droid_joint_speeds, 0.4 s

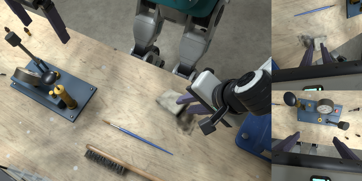R joints 123 20 -104 71 -60 98 -131, 507 -119 1070, 0 0 -100, 0 -100 0, 128. L joints -54 124 45 83 142 -75 4, 480 289 941, -6 -50 -86, -11 -86 50, 27. Torso joints 292. Camera 741 382 1580, -33 -33 -89, -51 85 -13

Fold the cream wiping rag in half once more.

[0.00, 0.00, 0.00, 0.00, 0.00, 0.00, 0.00, 0.00, 0.35, 0.42, -0.17, 0.43, -0.47, 0.16, 0.71, 0.79, 0.000]
